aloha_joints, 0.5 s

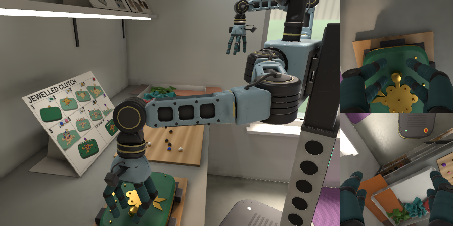R joints -1 140 24 114 -36 85 123, 365 -247 327, 0 0 -100, 0 100 0, 112, tips 19 -66 131, 19 66 131, -19 66 131, -19 -66 131. L joints 94 121 -98 82 -101 82 -17, 160 733 80, -7 16 -98, 94 35 -1, 31, tips 19 24 131, 19 -24 131, -19 -24 131, -19 23 131. Torso joints 628. Base. Camera -167 1001 476, 58 -73 -36, -78 -62 0
[1.640, 2.110, -1.709, 1.435, -1.765, 1.439, -0.294, 0.28, 0.019, 0.024, 0.131, 0.019, -0.024, 0.131, -0.019, -0.024, 0.131, -0.019, 0.023, 0.131, -0.020, 2.448, 0.418, 1.994, -0.635, 1.475, 2.152, 1.00, 0.019, -0.066, 0.131, 0.019, 0.066, 0.131, -0.019, 0.066, 0.131, -0.019, -0.066, 0.131, 0.628, 0.000, 0.000, 0.000]

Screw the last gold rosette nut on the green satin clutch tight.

[1.662, 2.115, -1.667, 1.454, -1.785, 1.500, -0.296, 0.28, 0.019, 0.024, 0.131, 0.019, -0.024, 0.131, -0.019, -0.023, 0.131, -0.019, 0.023, 0.131, -0.020, 2.448, 0.417, 1.995, -0.636, 1.474, 2.152, 1.00, 0.019, -0.066, 0.131, 0.019, 0.066, 0.131, -0.019, 0.066, 0.131, -0.019, -0.066, 0.131, 0.628, 0.000, 0.000, 0.000]
